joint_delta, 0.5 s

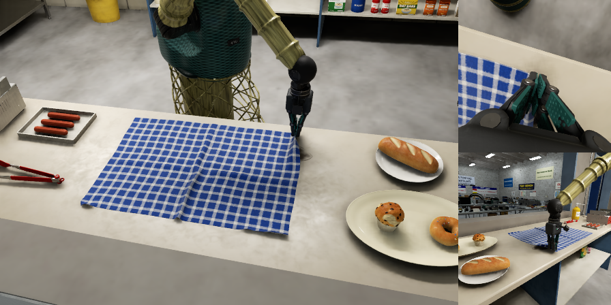R joints 138 2 14 91 -15 -50 66, 804 -113 36, -2 -2 -100, 71 70 -3, 3. Torso joints 550. Camera 1691 -840 940, -67 35 -66, 51 86 -6

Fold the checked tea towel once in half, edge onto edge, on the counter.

R529550502512468485438503 T499
